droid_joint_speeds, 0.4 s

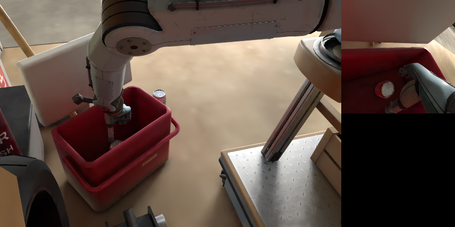R joints 9 90 -30 84 20 11 80, 734 -422 213, 6 16 -98, -32 -93 -18, 90, tips 15 -6 124, 21 100 126, 4 99 125, -13 99 121, -28 99 105. Torso joints 331. Camera 766 324 988, -22 -69 -69, -96 26 4

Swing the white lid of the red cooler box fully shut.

[-0.16, -0.60, -0.07, 0.88, -0.26, -1.00, -0.31, 0.05, 0.000, 0.000, 0.000, 0.000, 0.000, 0.000, 0.000, 0.000, 0.000, 0.000, 0.000, 0.000, 0.000, 0.000, 0.000, -0.004]
